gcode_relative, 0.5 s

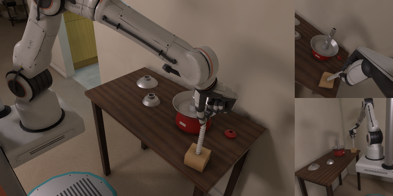R 465 -490 237, 0 0 -100, 100 0 0, 0, tips 21 50 176, 23 78 178, 9 62 95, -14 58 84, -30 57 76. Camera -99 -791 741, 56 60 -57, 73 -68 1

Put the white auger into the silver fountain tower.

G91 G1 X3.9 Y5.0 Z75.2
M100 (thumb) 0.8 1.1 -0.6
M100 (middle) 0.1 1.3 -4.0
M100 (ring) 0.4 2.0 -2.8
M100 (little) -1.0 1.6 -2.9
